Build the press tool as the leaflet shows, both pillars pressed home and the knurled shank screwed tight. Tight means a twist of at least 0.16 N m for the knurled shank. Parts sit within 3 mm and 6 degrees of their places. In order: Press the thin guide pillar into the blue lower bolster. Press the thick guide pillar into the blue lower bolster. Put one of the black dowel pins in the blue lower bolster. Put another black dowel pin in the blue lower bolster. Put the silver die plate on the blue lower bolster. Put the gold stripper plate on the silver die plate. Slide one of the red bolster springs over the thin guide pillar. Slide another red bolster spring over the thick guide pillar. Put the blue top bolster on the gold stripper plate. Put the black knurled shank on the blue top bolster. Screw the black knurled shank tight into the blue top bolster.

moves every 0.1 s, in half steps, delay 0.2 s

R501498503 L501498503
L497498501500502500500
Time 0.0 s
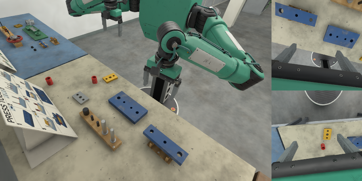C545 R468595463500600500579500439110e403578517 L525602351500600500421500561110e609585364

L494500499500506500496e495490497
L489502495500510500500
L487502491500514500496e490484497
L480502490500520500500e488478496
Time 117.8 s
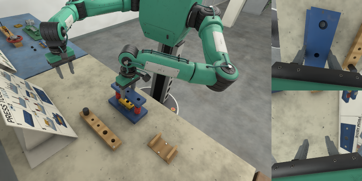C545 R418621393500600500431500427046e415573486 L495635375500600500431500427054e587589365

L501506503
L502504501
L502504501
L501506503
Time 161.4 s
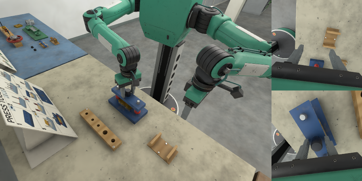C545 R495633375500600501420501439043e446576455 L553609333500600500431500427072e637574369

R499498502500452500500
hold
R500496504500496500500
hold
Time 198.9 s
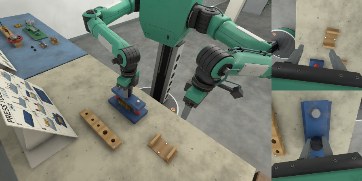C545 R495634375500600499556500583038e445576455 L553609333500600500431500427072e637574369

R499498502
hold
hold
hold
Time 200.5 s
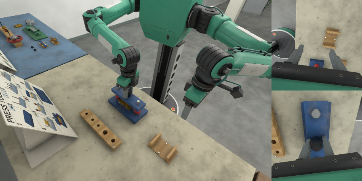C545 R495634375500600500556500583028e445576455 L553609333500600500431500427072e637574369

hold
hold
hold
hold
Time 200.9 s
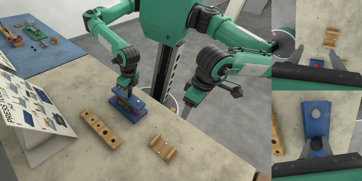C545 R495634375501600500556500583028e445576455 L553609333500600500431500427072e637574369

hold
hold
hold
R501498503500500500500
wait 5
R500496504
hold
hold
hold
R500498504500500500515
hold
hold
hold
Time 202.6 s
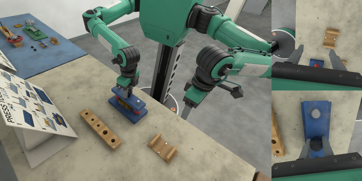C545 R495634375501600500556500583043e445576455 L553609333500600500431500427072e637574369

hold
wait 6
R499498502500486500500
R499498502500462500500
R501496503498444499500
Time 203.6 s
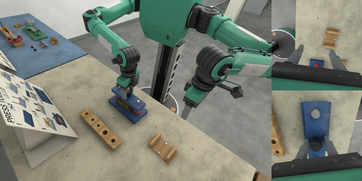C545 R495634376501600500555500584043e445576455 L553609333500600500431500427072e637574369

R501496503498440499500
R498498504499440502500
R498498504499440502500
R501498503500440500500
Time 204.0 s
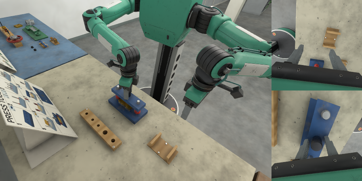C545 R495634375501600500517500599043e445576455 L553609333500600500431500427072e637574369

R500498504500438500500
R500498504500438500500
R498498504498440499500
R499498502498440499500
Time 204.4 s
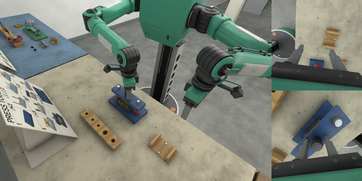C545 R495634375501600500470500596043e445575455 L553609333500600500431500427072e637574369

R499498502499440502500
R501498503499440502500
R500498504500440500500
R500498504500440500500
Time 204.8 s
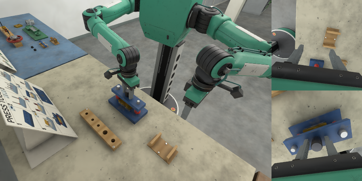C545 R495634375500600500431500572043e445575455 L553609333500600500431500427072e637574369

R500498504498440499500
R501498503498440499500
R499498502500440500500
R499498502500438500500
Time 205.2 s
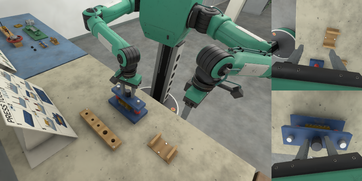C545 R495634376501600500406501534043e445574455 L553609333500600500431500427072e637574369

R500498504500440500500
R500498504498440499500
R500498504498440499500
R499498502499440502500
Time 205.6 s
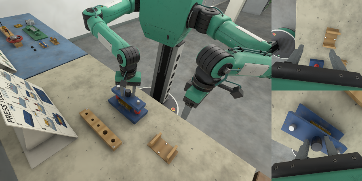C545 R495634376501600500401501488043e445574455 L553609333500600500431500427072e637574369

R499498502499440502500
R501498503500438500500
R500498504500438500500
R500498504500440500500
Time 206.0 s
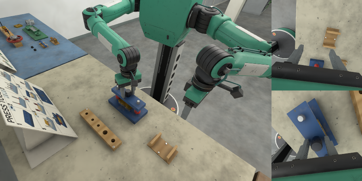C545 R495634375500600500417500445043e445574455 L553609333500600500431500427072e637574369

R499498502498454499500
R499496502498478499500
hold
hold
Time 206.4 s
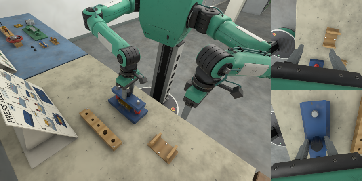C545 R495634375501600499444500417043e445574455 L553609333500600500431500427072e637574369

hold
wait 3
R501498503500500500496
hold
R500498504500500500496
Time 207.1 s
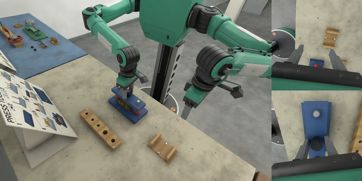C545 R495634375501600499444500417040e445573455 L553609333500600500431500427072e637574369

hold
R499498502500500500496
hold
R501498503500500500496
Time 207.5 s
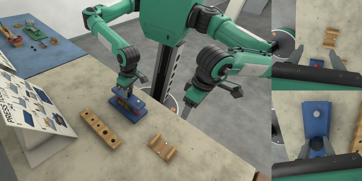C545 R495634375501600500444500417031e445574455 L553609333500600500431500427072e637574369

R500498504
R500498504500500500496
hold
hold
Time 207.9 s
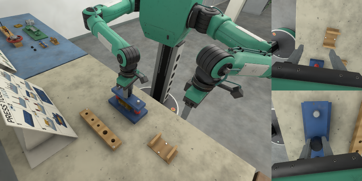C545 R495634375501600500444500417028e445573455 L553609333500600500431500427072e637574369

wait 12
R499498502
hold
hold
R501498503497500501500
hold
hold
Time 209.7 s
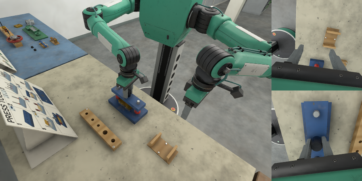C545 R495634375501600500444500417028e445573455 L553609333500600500431500427072e637574369

R499498502500502500500
R499498502500514500500
R499498502500526500500
R498498504500530500500
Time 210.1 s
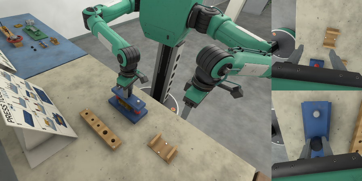C545 R495634375501600500442500418028e445574455 L553609333500600500431500427072e637574369

R500498504500530500500
R500498504500530500500
R500498504500530500500
R500498504500530500500
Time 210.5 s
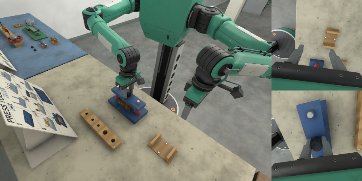C545 R495634375501600500426500433028e445574455 L553609333500600500431500427072e637574369

R498498504500530500500
R498498504500530500500
R500498504500530500500
R500498504500530500500
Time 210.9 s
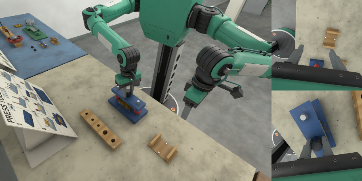C545 R495634375500600499412500452028e445574455 L553609333500600500431500427072e637574369

R500498504500530500500
R498498504500530500500
R498498504500530500500
R498498504500530500500
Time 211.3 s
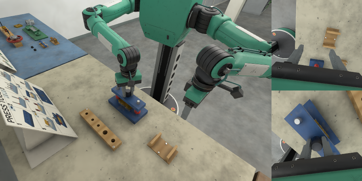C545 R495634375500600499404500474028e445574455 L553609333500600500431500427072e637574369

R499498502500530500500
R501498503500530500500
R501498503500528500500
R501498503500518500500
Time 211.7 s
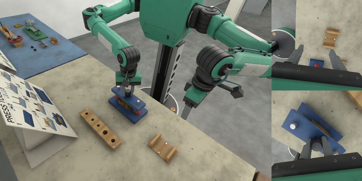C545 R495634375500600499400500497028e445574455 L553609333500600500431500427072e637574369

hold
hold
R499498502500504500500
R498498504500528500500
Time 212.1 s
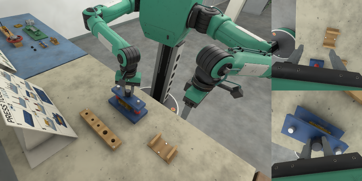C545 R495634375500600499400500508028e445574455 L553609333500600500431500427072e637574369

R498498504500554500500
R498498504500564500500
R499498502501566498500
R501498503501566498500
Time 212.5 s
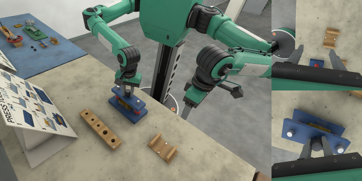C545 R495634375500600499406500534028e445574455 L553609333500600500431500427072e637574369

R500498504500568500500
R500498504500568500500
R500498504501566498500
R500498504501566498500
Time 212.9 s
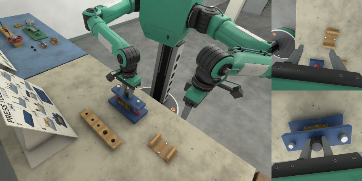C545 R495634375500600500435500576028e445574455 L553609333500600500431500427072e637574369

R498498504500566500500
R498498504500566500500
R498498504501568498500
R501498503501568498500
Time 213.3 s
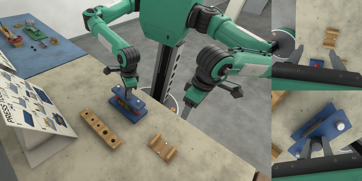C545 R495634375500600500480500598028e445575455 L553609333500600500431500427072e637574369

R501498503500566500500
R500498504498562499500
R500498504498538499500
R499498502500514500500
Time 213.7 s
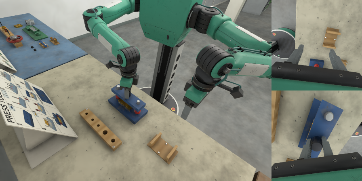C545 R495634375500600500530500595028e445575455 L553609333500600500431500427072e637574369

hold
R501498503500500500500
R499498502500500500515
hold
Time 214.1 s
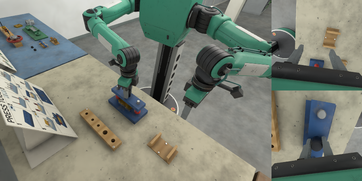C545 R495634375500600500541500591028e445576455 L553609333500600500431500427072e637574369

R500498504
hold
hold
hold
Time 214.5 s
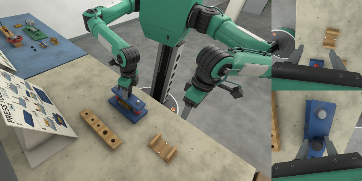C545 R495634375500600500541500591043e445576455 L553609333500600500431500427072e637574369

hold
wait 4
R501498503500486500500
R501498503500462500500
R499498502500444500500
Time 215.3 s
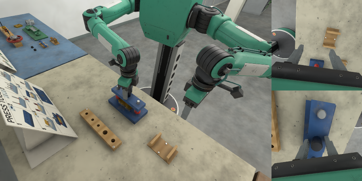C545 R495634375500600500537500593043e445576455 L553609333500600500431500427072e637574369

R498498504498440499500
R500498504498440499500
R500498504499440502500
R501498503499440502500
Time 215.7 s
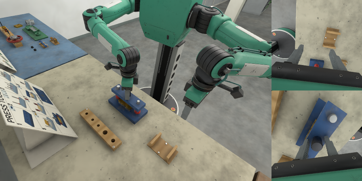C545 R495634375501600500494500600043e445575455 L553609333500600500431500427072e637574369

R501498503500440500500
R499498502500440500500
R498498504498440499500
R500498504498438499500
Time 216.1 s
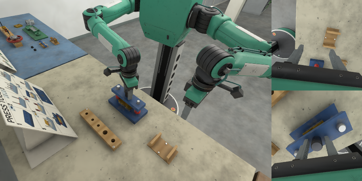C545 R495634375500600500450500587043e446575455 L553609333500600500431500427072e637574369

R500498504500438500500
R501496503500440500500
R499498502498440499500
R499498502497440501500
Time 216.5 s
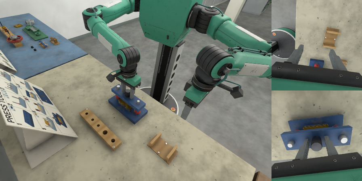C545 R495634375500600500416500554043e445574455 L553609333500600500431500427072e637574369

R498498504499440502500
R501498503500440500500
R501498503500440500500
R501498503500440500500
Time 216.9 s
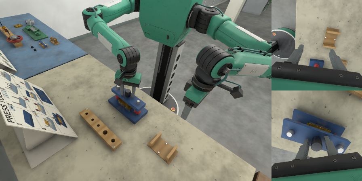C545 R495634375500600499401500511043e445574455 L553609333500600500431500427072e637574369

R500498504500440500500
R498498504498440499500
R498498504498440499500
R500498504500438500500
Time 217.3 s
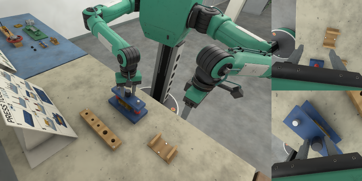C545 R495634375501600499406500466043e445574455 L553609333500600500431500427072e637574369

R501498503499438502500
R501496503499440502500
R501496503500440500500
R498498504500440500500
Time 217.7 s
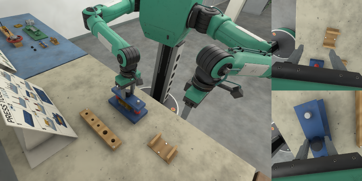C545 R495634375500600499432500427043e445573455 L553609333500600500431500427072e637574369

R498498504498454499500
R501498503498478499500
R501498503
hold
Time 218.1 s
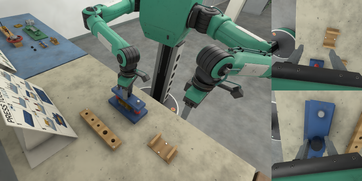C545 R495634375501600499459499409043e445573455 L553609333500600500431500427072e637574369

hold
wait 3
R500498504500500500496
hold
R498498504500500500496
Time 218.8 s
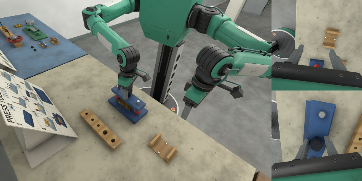C545 R495634375501600499459499409039e445573455 L553609333500600500431500427072e637574369

hold
R501498503500500500496
R501498503
R501498503500500500496
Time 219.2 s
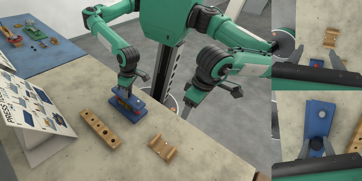C545 R495634375501600499459500409031e445573455 L553609333500600500431500427072e637574369

hold
R500498504500500500496
hold
hold
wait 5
